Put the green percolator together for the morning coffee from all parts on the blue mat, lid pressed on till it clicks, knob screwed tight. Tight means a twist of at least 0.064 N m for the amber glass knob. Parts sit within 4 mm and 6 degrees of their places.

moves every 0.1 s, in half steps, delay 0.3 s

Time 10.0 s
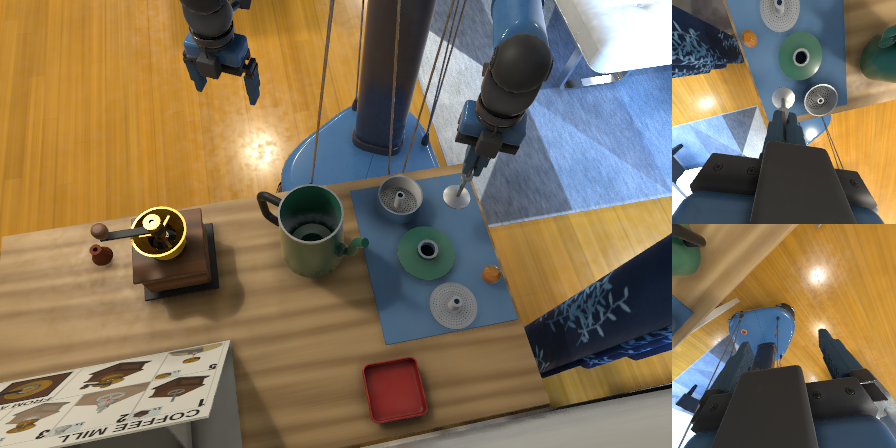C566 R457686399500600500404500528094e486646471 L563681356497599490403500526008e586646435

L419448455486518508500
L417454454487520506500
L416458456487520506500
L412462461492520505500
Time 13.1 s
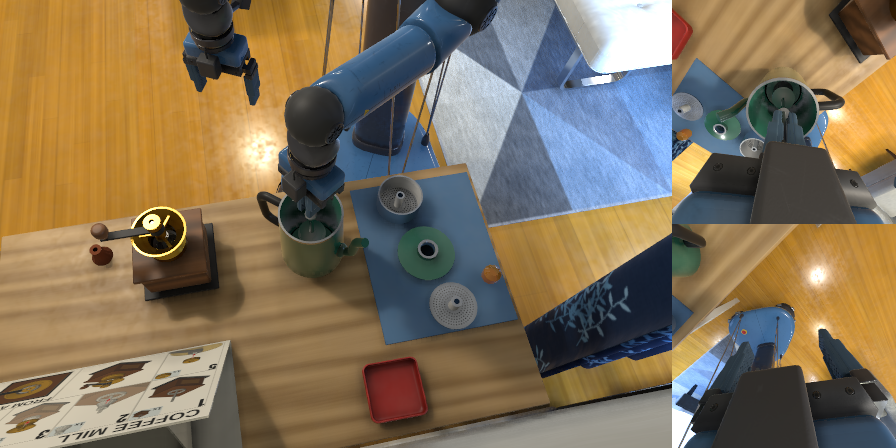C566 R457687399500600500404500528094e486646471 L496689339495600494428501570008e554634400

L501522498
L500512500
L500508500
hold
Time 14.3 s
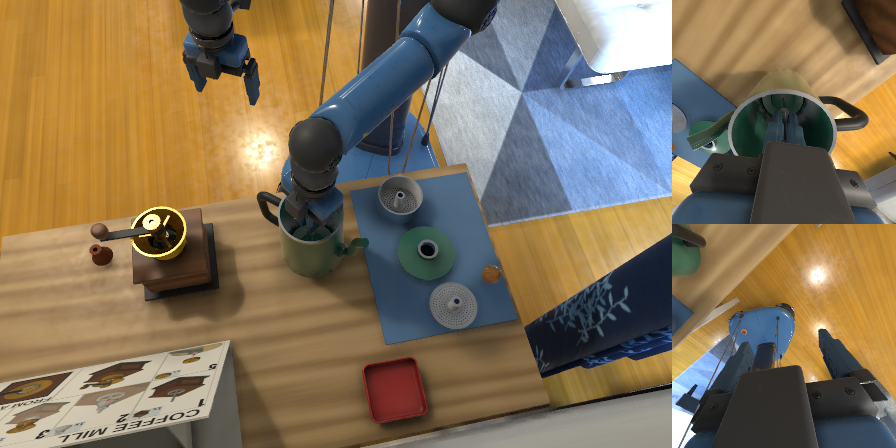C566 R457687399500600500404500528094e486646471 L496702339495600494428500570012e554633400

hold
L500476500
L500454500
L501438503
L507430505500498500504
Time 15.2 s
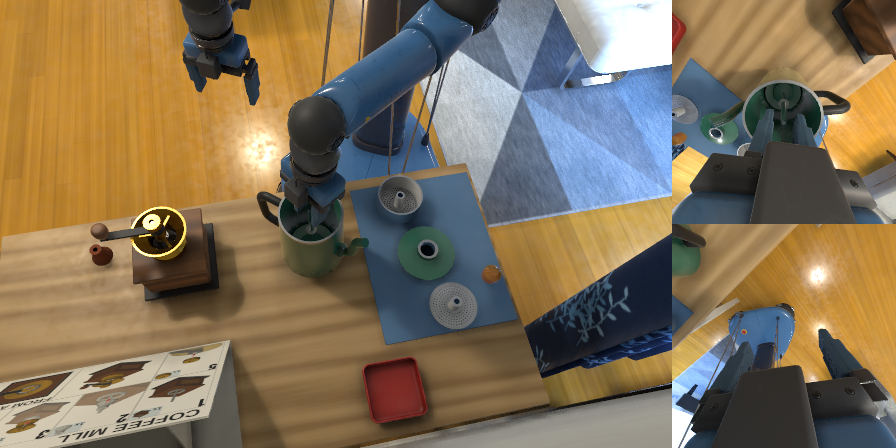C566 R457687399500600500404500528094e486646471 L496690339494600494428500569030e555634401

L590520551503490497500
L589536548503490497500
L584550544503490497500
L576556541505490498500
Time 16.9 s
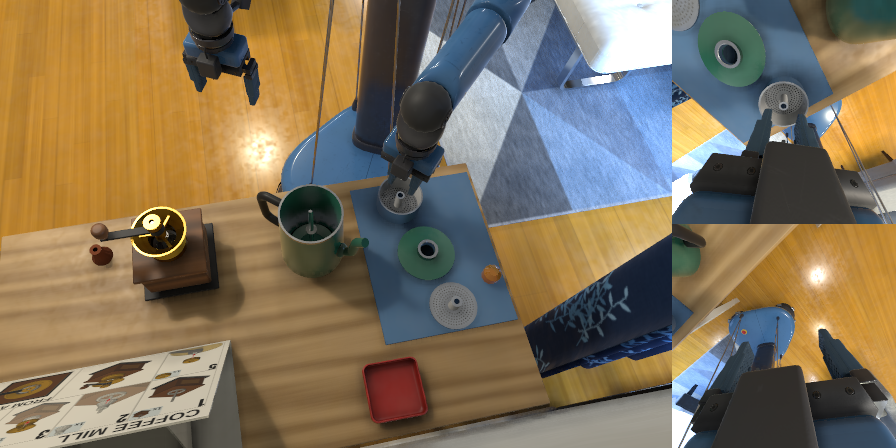C566 R457687399500600500404500528094e486646471 L540708363500600500416500555034e584646430

R500532500e500536500 L500532500e500536500
R500530500e500532500 L500530500e500532500
R500516500e500518500 L500516500e500518500
hold
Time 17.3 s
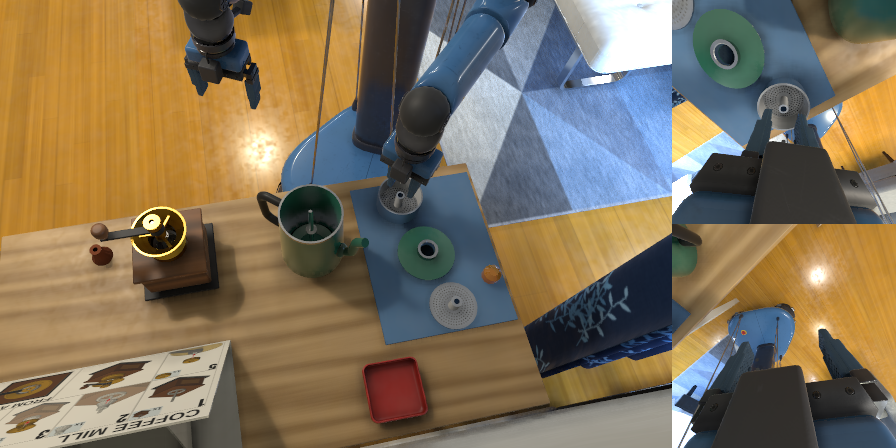C566 R457690399500600500404500528094e486649471 L540712363500600500417500555034e584649430

hold
hold
hold
L501520503
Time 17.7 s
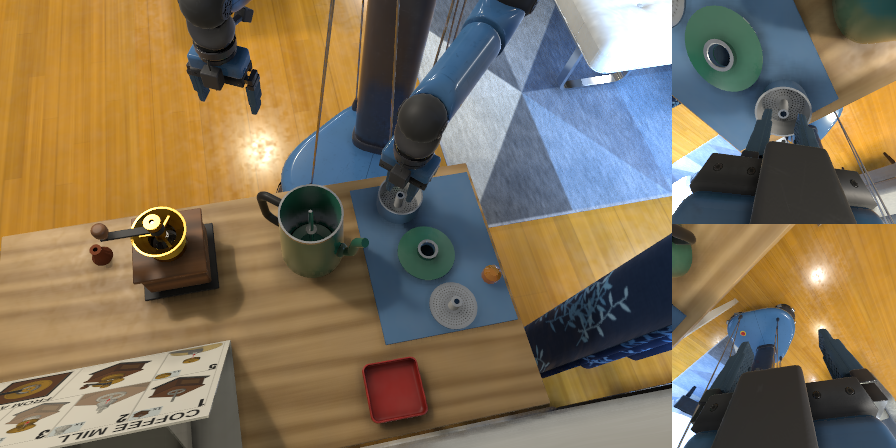C566 R457693399500600500404500528094e486653471 L540715363500600500417500555034e584654430

L503540503
L503546503
L501540503
L500530500
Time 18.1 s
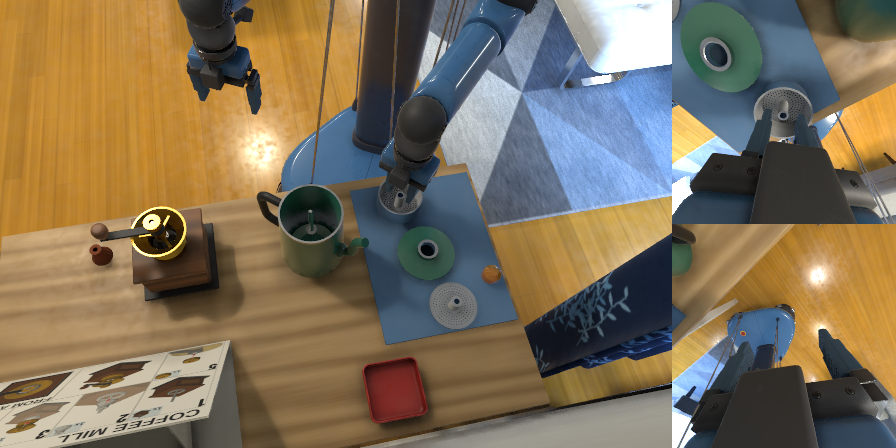C566 R457693399500600500404500528094e486653471 L540718364500600500417500555034e584653430

L501522498
hold
L500502500
hold
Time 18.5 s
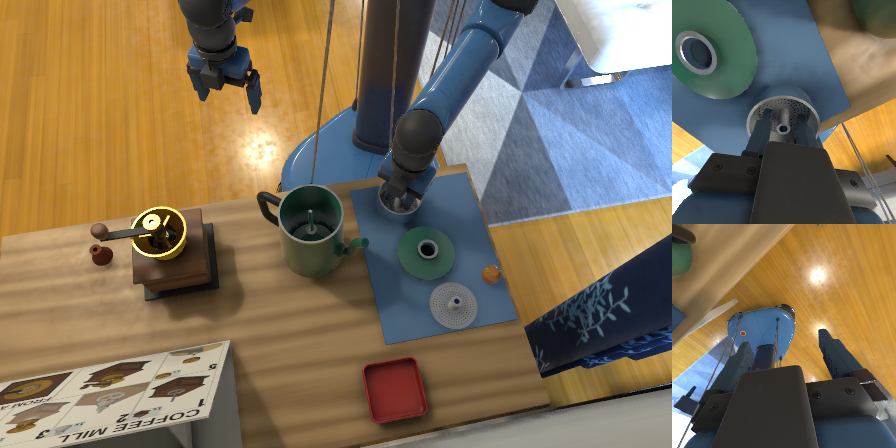C566 R457693399500600500404500528094e486653471 L540726364500600500417500555034e583653430

L500500500500500500466
hold
R500500500
hold
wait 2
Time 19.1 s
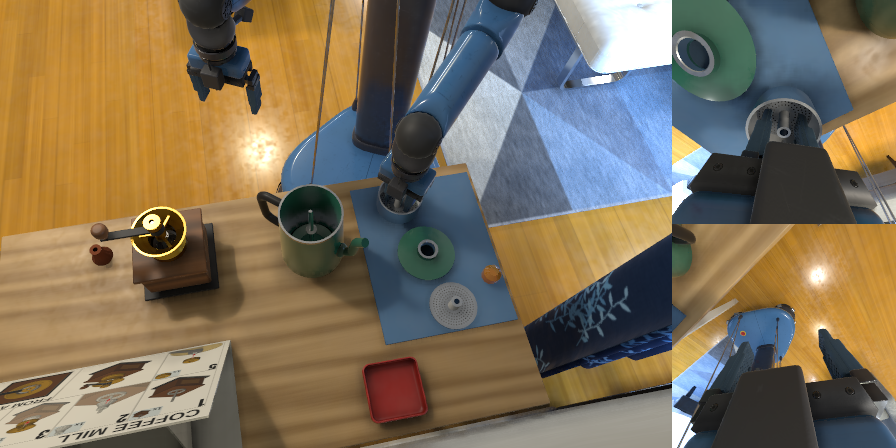C566 R457693399500600500404500528094e486653471 L540727364500600500417500555028e583653429

L499498502
L499490502
L502480501
L500470500
L499464502
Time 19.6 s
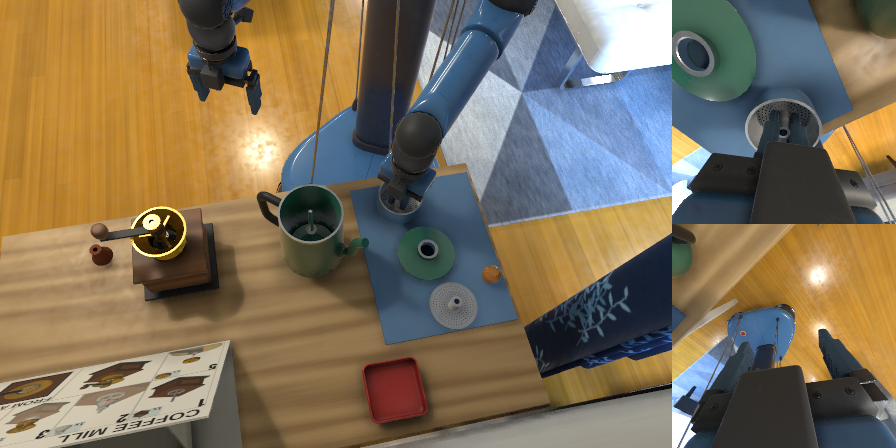C566 R457694399500600500404500528094e486653471 L540727364500600500416500555016e583653430

L499468502
L499478502
L500488500
hold
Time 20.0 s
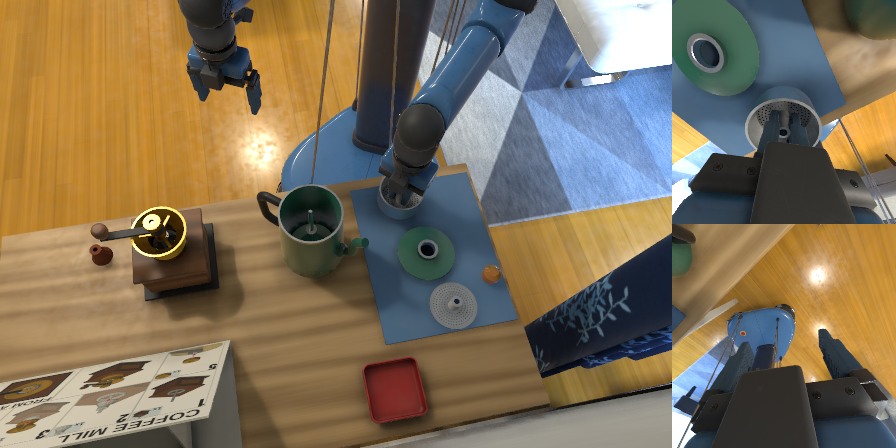C566 R457694399500600500404500528094e486653471 L540721364500600500416500555016e584653431

hold
hold
L496478499
L492456499499502502500
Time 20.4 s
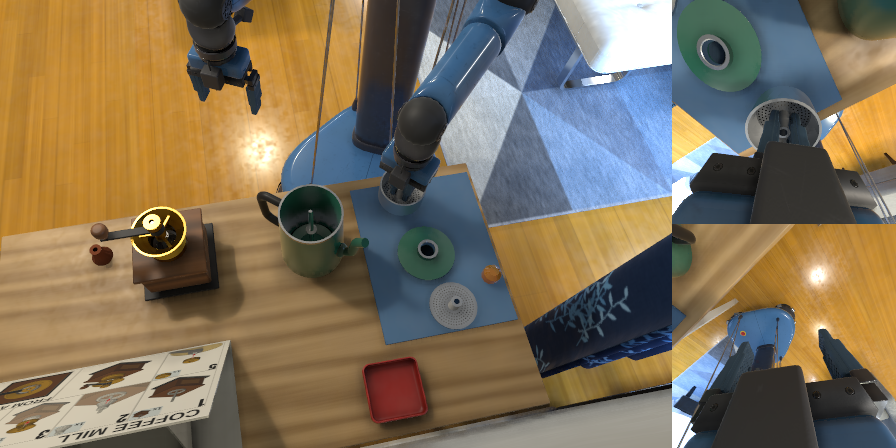C566 R457694399500600500404500528094e486653471 L540718364500600500417500555016e584653431

L482438496497504501500
L472426490497506501500
L459416483497506503500
L450414479494506504500
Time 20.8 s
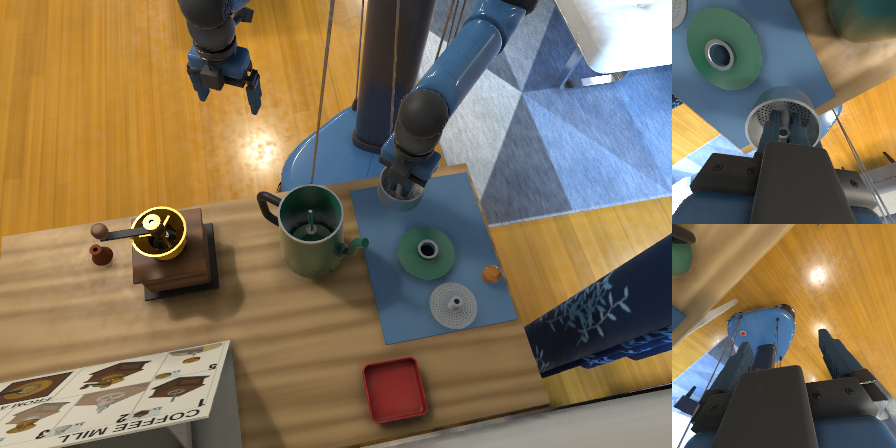C566 R457694399500600500404500528094e486653471 L539712364500600499417500556016e584653431

L443420475494508504500
L438426471496508505500
L433430468496508505500
L427436466496508505500
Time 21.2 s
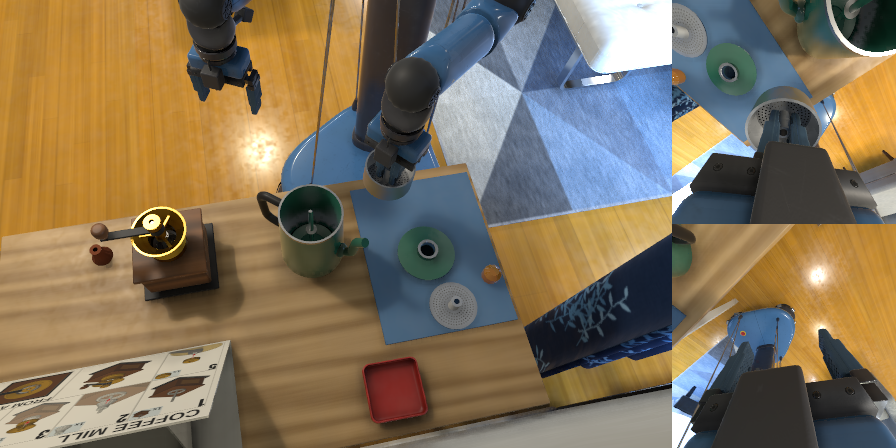C566 R457694399500600500404500528094e486653471 L529693360497600495420501560016e580653425

L421450460499506502500
L417464454503506499500
L424486452506506496500
L436506453507506494500
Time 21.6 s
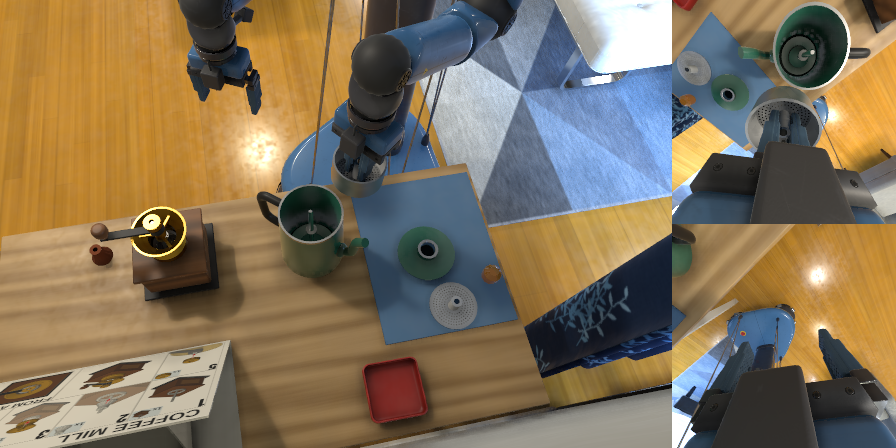C566 R457693399500600500404500528094e486653471 L514678352494600493424500565016e569650414

L456522462507504494500
L474530473506504496500
L489528485503502497500
L498522495
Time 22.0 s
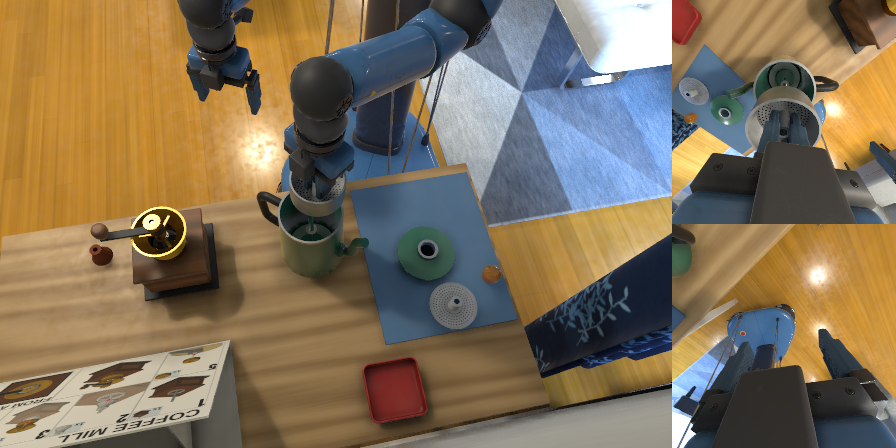C566 R457694399500600500404500528094e486653471 L498677342498600498427500568016e554641400

L500514500
hold
hold
hold
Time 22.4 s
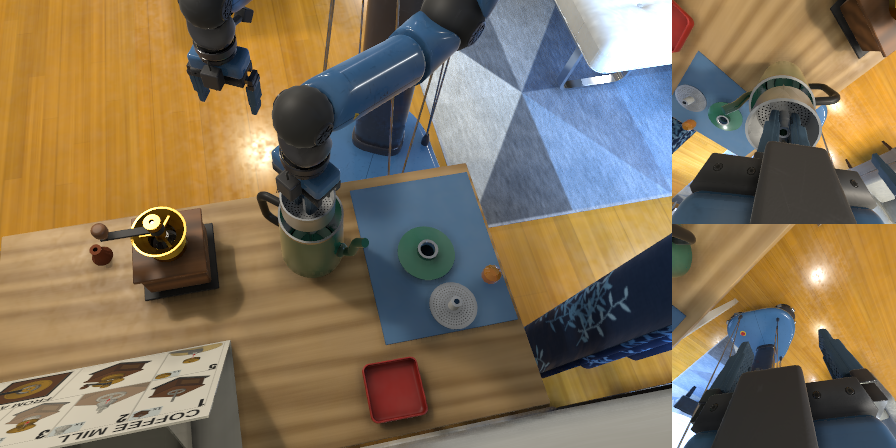C566 R457694399500600500404500528094e486653471 L495683339500600500427500569016e550637396

hold
hold
L502500501
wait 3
L504500500
L506502500
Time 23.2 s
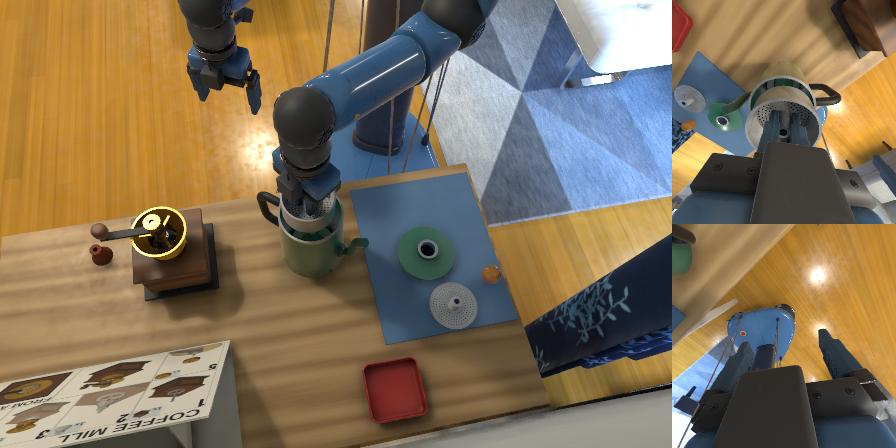C566 R457694399500600500404500528094e486653471 L495683339500600500427500569016e550637396

L504506500
L503508499
L502512501
L499514502
L499514502
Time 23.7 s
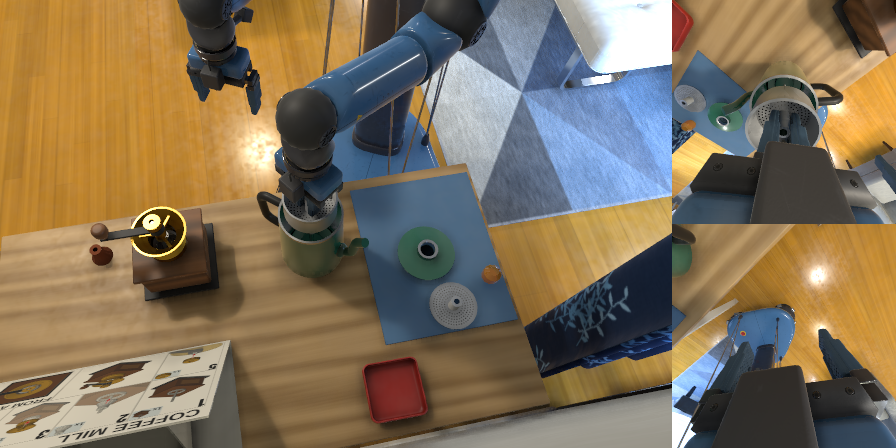C566 R457694399500600500404500528094e486653471 L496684339500600500427500569016e551638396

L500512500
L500508500
hold
hold
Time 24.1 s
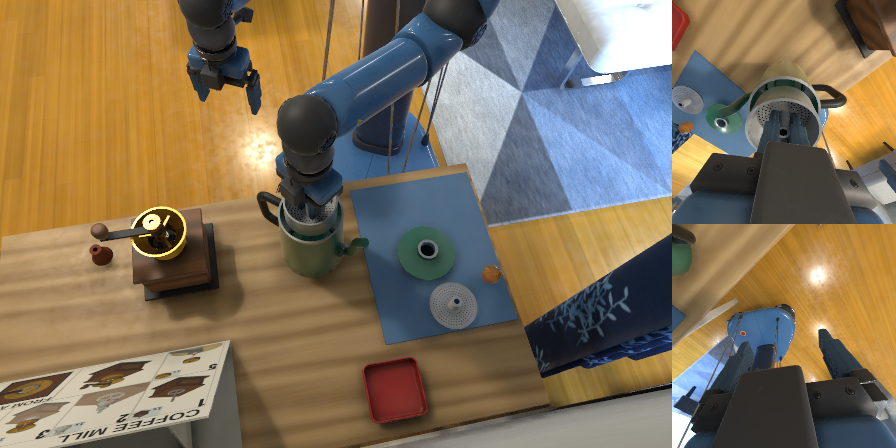C566 R457694399500600500404500528094e486653471 L496687339500600500427500569016e551638397

hold
L500516500
L498534499
L500546500
L502548501
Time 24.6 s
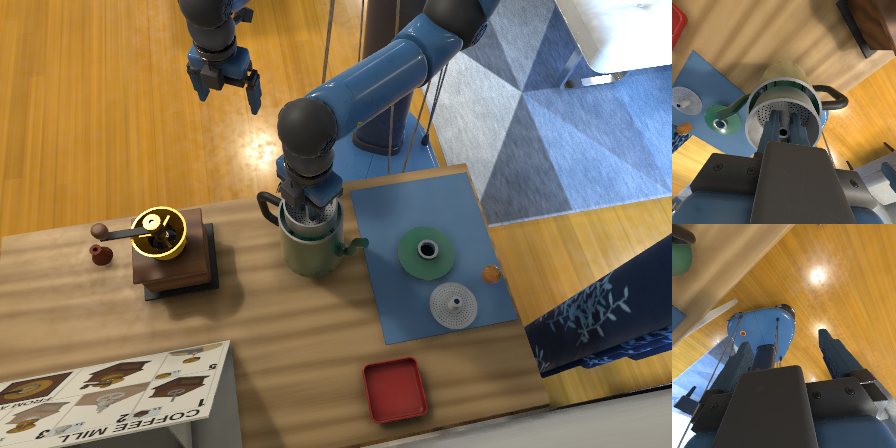C566 R457694399500600500404500528094e486653471 L496688339500600500427500569016e551638397

L502544501
L502536501
L500526500
L501516498500502500514
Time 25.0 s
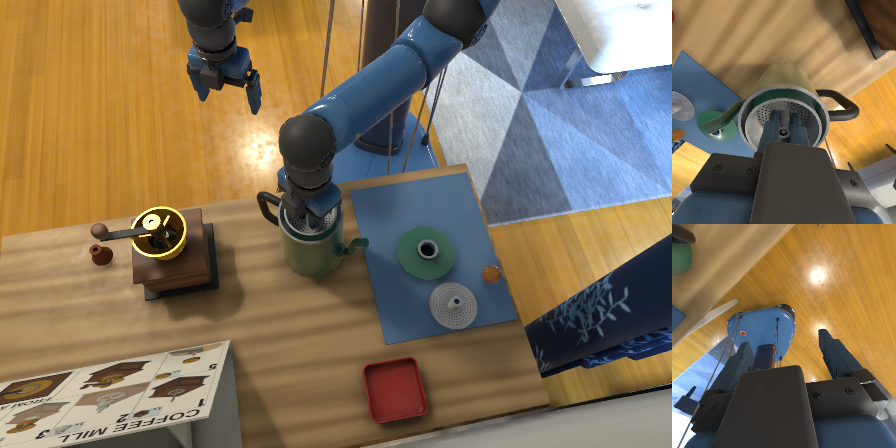C566 R457694399500600500404500528094e486653471 L496698339500600500427500569016e551638397

L500506500
L500500500
hold
hold
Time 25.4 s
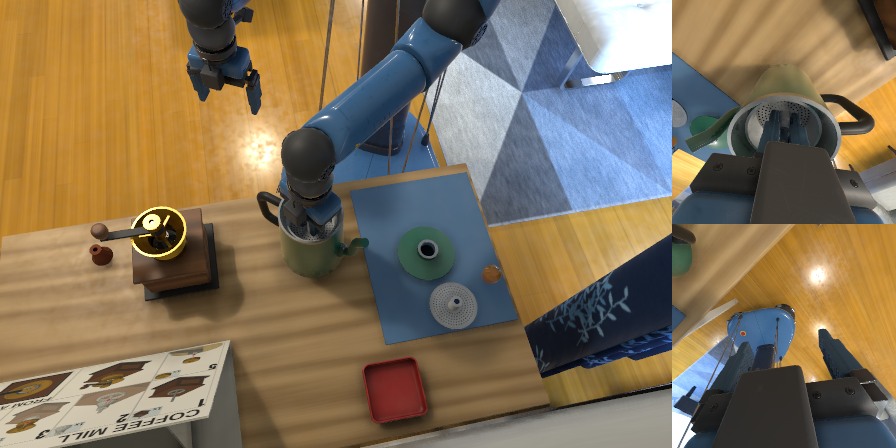C566 R457694399500600500404500528094e486653471 L496704339500600500428500569016e551638397

hold
hold
hold
L500496500
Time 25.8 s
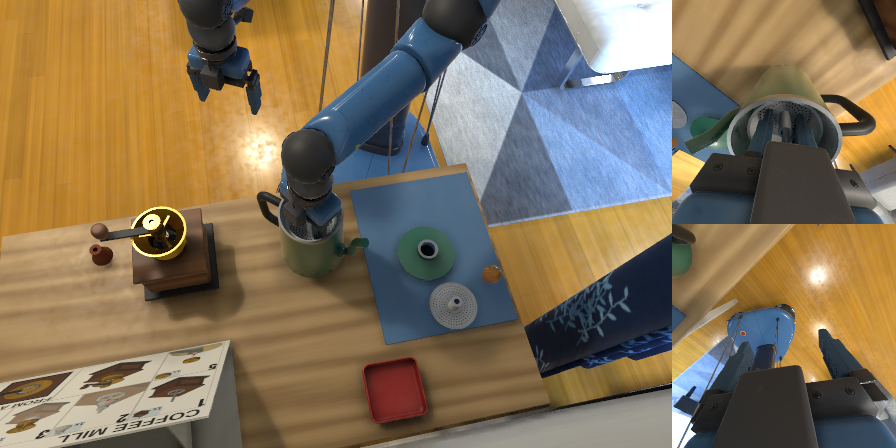C566 R457694399500600500404500528094e486653471 L496704339500600500428500569030e551638397

L499476502
L499452502
L502430501500498500500
L507418498500496500516
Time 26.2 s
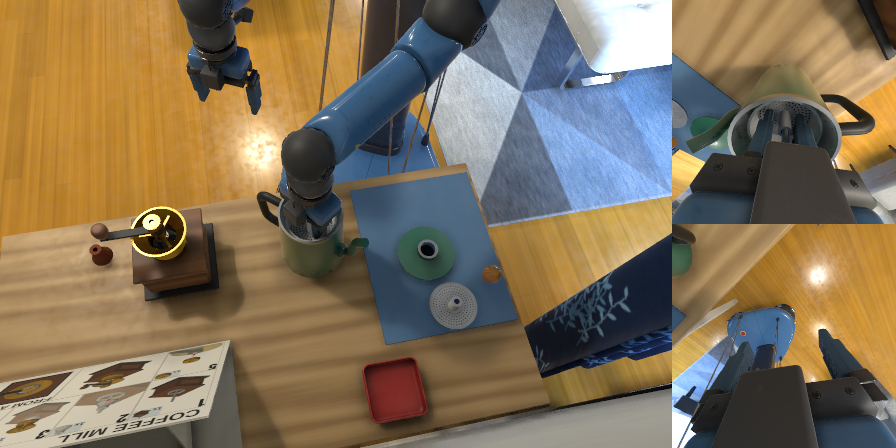C566 R457694399500600500404500528094e486653471 L496703339500600500428500569030e551638397

L527428491500494500500
L550446480501490498500
L575466470501484498500
L593484462500482500500
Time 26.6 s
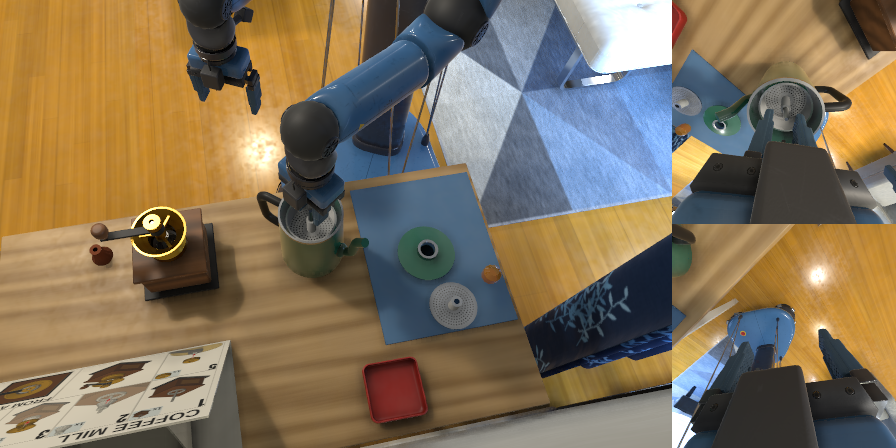C566 R457694399500600500404500528094e486653471 L497687339500600500427500568030e552638397

L599504458500480500500
L597520457501478498500
L593530458501478498500
L589540461500480500500
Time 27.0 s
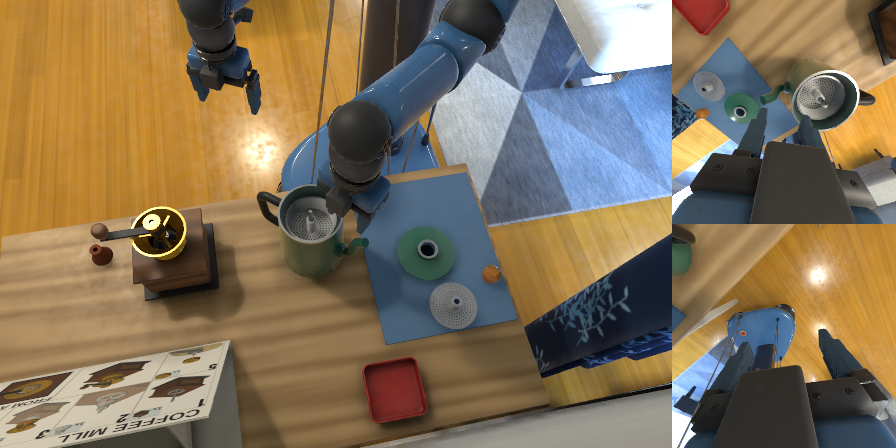C566 R457694399500600500404500528094e486653471 L515681331500600500419500558046e558640396

L585550461500478500500
L580558462500478500500
L576564462498478499500
L575568464498480499500
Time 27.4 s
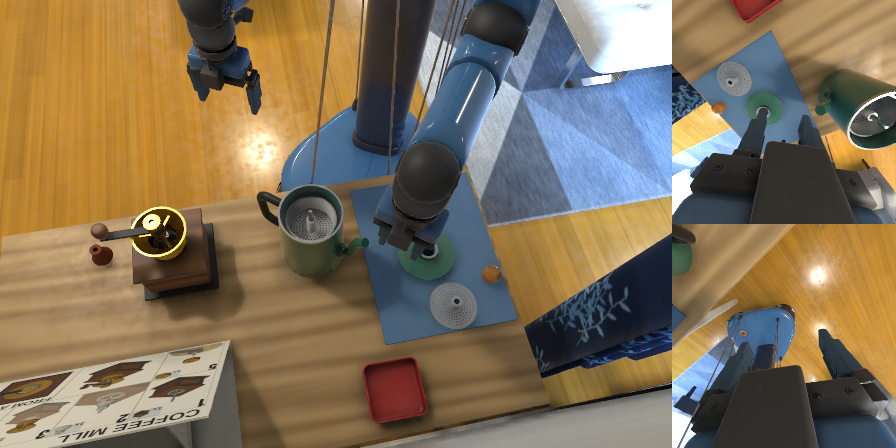C566 R457694399500600500404500528094e486653471 L536689322500600501410499544046e567642394

L568568468498482499500
L558564470498484499500
L544558478498488499500
L532552484498490499500
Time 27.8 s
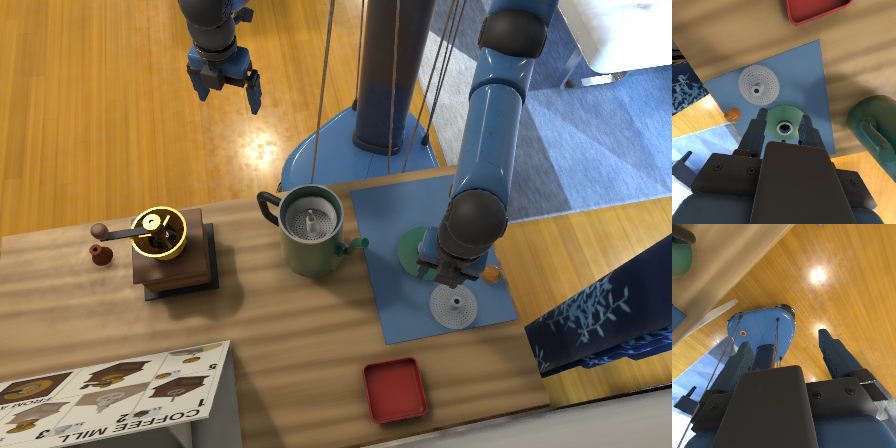C566 R457693399500600500404500528094e486653471 L553704314500600501404499529046e574642391

L518540492500492500500
L510526497
L503512499498498499500
L500504500
